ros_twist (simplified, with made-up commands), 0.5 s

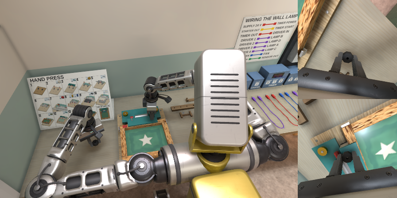R 416 126 94, 0 0 -100, -98 18 0, 27. L 305 424 87, 0 0 -100, -39 92 0, 27. Base. Camera -217 230 814, 72 -10 -68, -17 -99 -3

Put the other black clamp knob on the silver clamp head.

right_twist: {linear: {x: 0.000, y: 0.000, z: 0.000}, angular: {x: 0.01, y: 0.00, z: -0.01}}
right_gripper: {position: 0.042}
left_twist: {linear: {x: 0.000, y: 0.000, z: 0.000}, angular: {x: 0.00, y: 0.00, z: 0.00}}
left_gripper: {position: 0.017}
cmd_vel: {linear: {x: 0.000, y: 0.000}, angular: {z: 0.000}}
